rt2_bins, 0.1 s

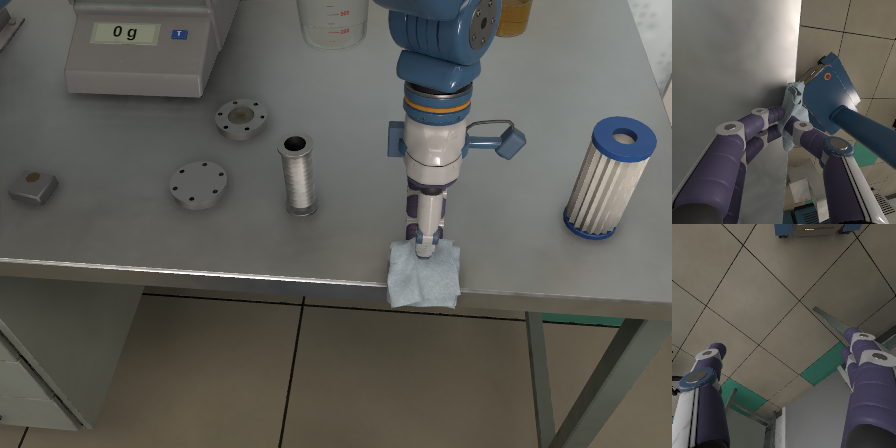R 659 -224 92, 0 0 -100, 0 100 0, 126, tips 0 -75 146, 12 74 147, -12 74 147. L 564 239 48, -17 -17 -97, -68 -69 24, 0, tips 0 7 146, 12 -7 147, -12 -8 147. Camera 252 -32 565, 38 52 -77, 78 -63 -4

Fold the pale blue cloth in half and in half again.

0 128 128 128 128 128 128 0 128 128 128 128 128 128 128 128 128 131 132 126 123 132 128 255 128 128 128 128 128 128 128 128 128
